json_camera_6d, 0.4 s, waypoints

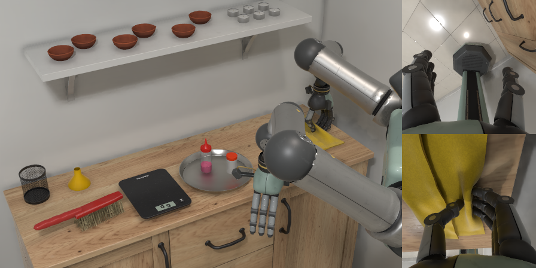R 434 -26 2173, 1 86 51, 90 -23 37, 14, tips 0 -18 145, 23 14 147, 0 13 147, -23 13 147. L 177 209 1562, 2 86 52, 29 -50 82, 126, tips 0 76 145, 23 -74 147, 0 -74 147, -23 -74 147. Camera 1929, -2 -86 -52
{"right": {"position": [0.434, -0.026, 2.173], "rotation": [-0.435, -0.458, 0.775, 0.900, -0.234, 0.367], "gripper": 0.014, "thumb": [0.000, -0.018, 0.145], "index": [0.023, 0.014, 0.147], "middle": [0.000, 0.013, 0.147], "ring": [-0.023, 0.013, 0.147]}, "left": {"position": [0.177, 0.209, 1.562], "rotation": [-0.956, -0.135, 0.261, 0.293, -0.498, 0.817], "gripper": 0.126, "thumb": [0.000, 0.076, 0.145], "index": [0.023, -0.074, 0.147], "middle": [0.000, -0.074, 0.147], "ring": [-0.023, -0.074, 0.147]}}

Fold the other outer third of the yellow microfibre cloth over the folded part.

{"right": {"position": [0.431, -0.024, 2.174], "rotation": [-0.434, -0.457, 0.776, 0.901, -0.238, 0.364], "gripper": 0.000, "thumb": [0.000, -0.001, 0.139], "index": [0.023, 0.004, 0.144], "middle": [0.000, 0.004, 0.144], "ring": [-0.023, 0.004, 0.144]}, "left": {"position": [0.178, 0.209, 1.562], "rotation": [-0.956, -0.135, 0.260, 0.293, -0.498, 0.816], "gripper": 0.126, "thumb": [0.000, 0.076, 0.145], "index": [0.023, -0.074, 0.147], "middle": [0.000, -0.074, 0.147], "ring": [-0.023, -0.074, 0.147]}}
